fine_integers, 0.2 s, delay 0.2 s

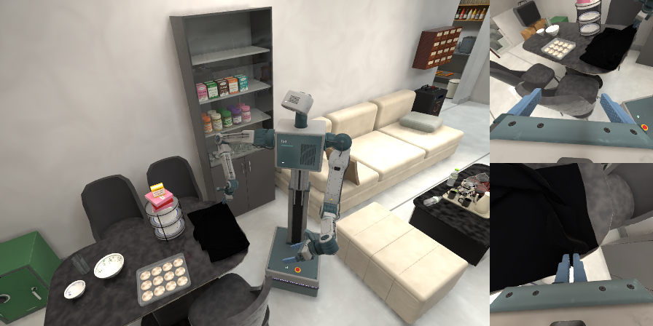R 140 -551 866, -2 -44 -90, -82 -50 26, 6. L 665 27 1099, 1 -83 -56, -94 19 -29, 110. Camera 1448 114 2162, -79 -28 -55, -28 96 -8
14030,-55135,86572,23986,-12685,2754,636,66543,2695,109927,13700,-19562,10378,11000

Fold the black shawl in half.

18509,-56732,92537,22076,-13042,3112,134,66505,2690,109938,13691,-19564,10393,11000
